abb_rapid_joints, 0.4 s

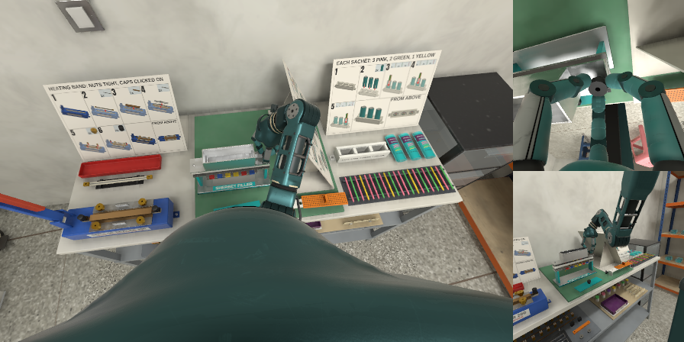R joints 23 24 97 43 -103 130, 502 -90 165, -3 10 -99, -70 -71 -5, 21, tips 0 -20 152, 17 10 153, -16 9 152. Torso joints 748. Base. Head -7 62. Camera 94 -8 823, 47 -6 -88, -12 -99 0
MoveAbsJ [23.5,24.2,97.0,43.0,-103.0,129.7], vmax, fine, tool0;
g_MoveTo 21.4;
Set_thumb [0.0,-19.6,152.4];
Set_index [16.6,9.6,152.6];
Set_middle [-15.8,9.1,152.3];
Set_torso [747.7];
Set_base [0.0,0.0,0.0];
Set_head [-7.0,62.0];

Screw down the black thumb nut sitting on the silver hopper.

MoveAbsJ [23.6,24.0,97.6,43.1,-103.4,129.9], vmax, fine, tool0;
g_MoveTo 3.5;
Set_thumb [0.0,-5.0,146.1];
Set_index [1.3,0.8,143.3];
Set_middle [-1.6,0.4,143.0];
